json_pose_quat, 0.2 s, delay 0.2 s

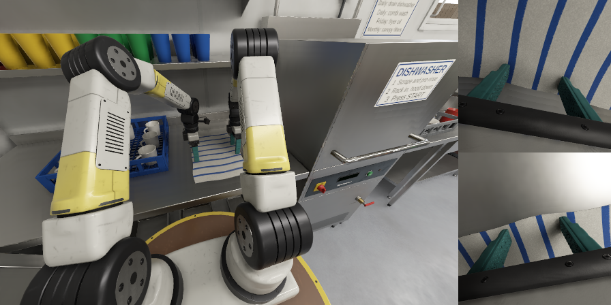R 631 -267 14, 0 0 -100, -100 1 0, 79. L 626 -48 14, 0 0 -100, -100 0 0, 80. Camera -52 -26 516, 77 -23 -60, -29 -96 0
{"right": {"position": [0.631, -0.267, 0.014], "rotation": [0.002, -0.704, 0.711, 0.001], "gripper": 0.079}, "left": {"position": [0.626, -0.048, 0.014], "rotation": [0.001, -0.706, 0.708, 0.001], "gripper": 0.080}}

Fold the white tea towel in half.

{"right": {"position": [0.636, -0.268, 0.011], "rotation": [0.001, -0.704, 0.711, 0.002], "gripper": 0.069}, "left": {"position": [0.631, -0.047, 0.012], "rotation": [0.000, -0.706, 0.708, 0.002], "gripper": 0.060}}
